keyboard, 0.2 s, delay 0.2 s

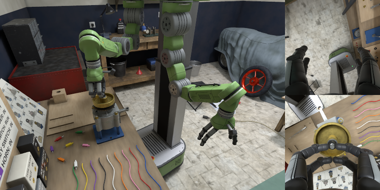R -212 412 670, 0 100 0, 4 0 -100, 14, tips 19 -15 130, 18 15 131, -18 8 128, -18 -8 128. L 340 576 536, 0 100 0, -100 0 -3, 126, tips 18 74 147, 18 -74 147, -18 -74 147, -18 74 147. Base. Camera 645, 0 52 85, 100 1 0

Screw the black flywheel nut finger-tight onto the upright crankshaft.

R> d3 w4 e16 x13 index 0 -2 -1 middle 0 -2 -1 ring 0 2 -1
